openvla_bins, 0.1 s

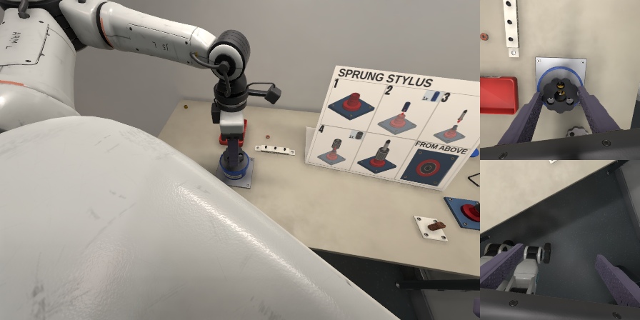R 389 244 204, 0 59 81, 71 56 -41, 128. L -18 -22 497, 0 59 81, 2 81 -59, 64. Base. Head 40 54. Camera 488, 0 -59 -81

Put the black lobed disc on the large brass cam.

128 128 128 128 128 128 255 129 129 129 128 129 129 107 128 128 128 128 128
